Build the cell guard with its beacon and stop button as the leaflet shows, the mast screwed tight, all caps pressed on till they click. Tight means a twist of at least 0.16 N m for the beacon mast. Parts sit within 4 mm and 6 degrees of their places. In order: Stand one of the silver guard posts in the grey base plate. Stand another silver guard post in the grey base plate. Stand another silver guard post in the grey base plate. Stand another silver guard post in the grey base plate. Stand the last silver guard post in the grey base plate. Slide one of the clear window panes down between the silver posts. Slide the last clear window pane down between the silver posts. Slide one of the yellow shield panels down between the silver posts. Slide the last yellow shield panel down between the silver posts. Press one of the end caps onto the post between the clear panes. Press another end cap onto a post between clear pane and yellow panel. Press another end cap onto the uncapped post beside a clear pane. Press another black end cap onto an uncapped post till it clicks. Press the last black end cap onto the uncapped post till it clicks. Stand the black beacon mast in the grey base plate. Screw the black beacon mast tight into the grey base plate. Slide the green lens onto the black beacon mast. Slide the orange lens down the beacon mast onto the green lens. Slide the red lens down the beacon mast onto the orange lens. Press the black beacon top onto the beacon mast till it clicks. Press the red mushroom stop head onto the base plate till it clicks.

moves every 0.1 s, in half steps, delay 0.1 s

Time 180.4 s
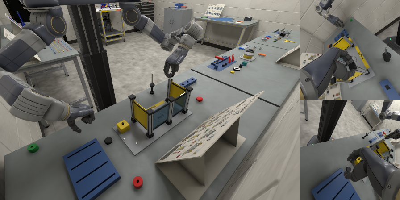C538 R431609346500600500535500594038t515520624i524574626m506573625r490540566l478539560e361560357 L528591423500600501576499565021t515471624i524435625m507435624r490458556l478458551e530573502

hold
L500500500
hold
L499500502
hold
hold
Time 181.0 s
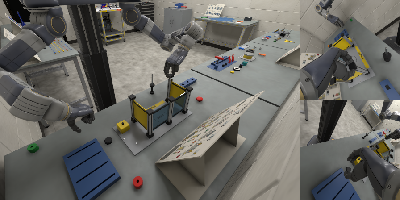C538 R431609346500600500535500594038t515520624i524574626m506573625r490540566l478539560e361560357 L528592423500600501576500565021t515471624i524435625m507435624r490458556l478458551e529573502

hold
L500504502498500500500
L500510502498498500500
L500512502
L500510502
L499508502
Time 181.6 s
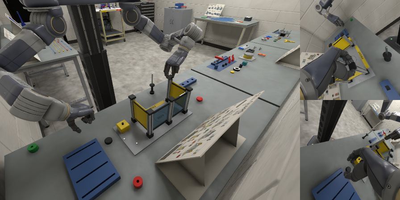C538 R431609346500600500535500594038t515520624i524574626m506573625r490540566l478539560e361560357 L528594423500600500575500566021t515471624i524435625m507435624r490458556l478458551e528575503

L498508500
L498508500
L499508502
hold
hold
